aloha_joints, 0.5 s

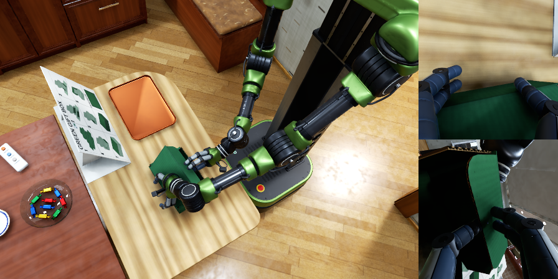R joints -42 0 80 -65 -38 83, 589 37 160, 96 1 29, -29 -11 95, 3, tips 0 -8 144, 12 12 148, -12 13 148. L joints -5 35 48 58 -72 68, 721 45 74, 33 -27 -91, -13 -96 24, 77, tips 0 47 146, 12 -46 147, -12 -46 147. Torso joints 638. Base. Camera 848 448 1319, -30 -36 -88, -85 53 7
[-0.082, 0.607, 0.830, 1.014, -1.265, 1.179, 0.61, 0.000, 0.047, 0.146, 0.012, -0.046, 0.147, -0.012, -0.046, 0.147, -0.737, 0.004, 1.401, -1.140, -0.668, 1.441, 0.02, 0.000, -0.008, 0.144, 0.012, 0.012, 0.148, -0.012, 0.013, 0.148, 0.638, 0.000, 0.000, 0.000]

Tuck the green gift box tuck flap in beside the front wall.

[-0.086, 0.586, 0.859, 1.012, -1.255, 1.199, 0.47, 0.000, 0.036, 0.145, 0.012, -0.038, 0.146, -0.012, -0.038, 0.146, -0.746, -0.083, 1.764, -0.591, -0.960, 0.911, 0.00, 0.000, -0.008, 0.144, 0.012, 0.010, 0.148, -0.012, 0.012, 0.147, 0.638, 0.000, 0.000, 0.000]
